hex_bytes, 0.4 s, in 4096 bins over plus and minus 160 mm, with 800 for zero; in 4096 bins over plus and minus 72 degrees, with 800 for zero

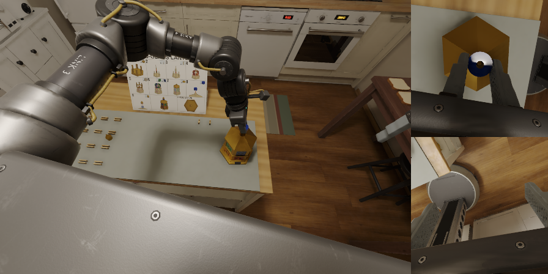R 456 318 177, 0 100 0, 97 0 -26, 110. L 146 526 360, 33 94 -7, -21 0 -98, 28. Base. Head 15 59. Camera 751, 0 86 51, 100 0 0

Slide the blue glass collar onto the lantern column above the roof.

8008008008008008000007BF7FE8BF800800800FFF800800800800800
